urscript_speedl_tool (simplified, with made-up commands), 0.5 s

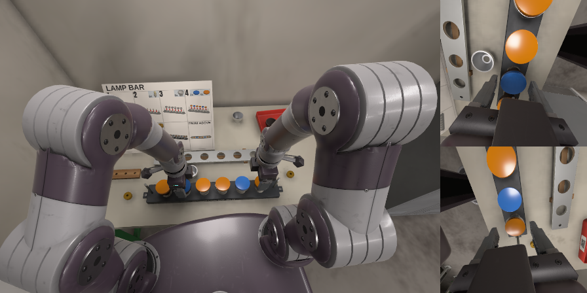R 138 615 285, -1 100 0, -5 0 100, 68. L -135 653 273, 0 100 -1, 5 -1 -100, 68. Base. Camera 744, 0 83 56, 100 0 0

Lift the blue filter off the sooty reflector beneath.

right: speedl(in_tool([0.000, -0.001, 0.000, 0.00, 0.00, 0.00]), a=5)
right: rq_move(71)
left: speedl(in_tool([0.001, 0.001, 0.002, 0.00, 0.00, 0.00]), a=5)
left: rq_move(70)
set_base([0.000, 0.000, 0.000])
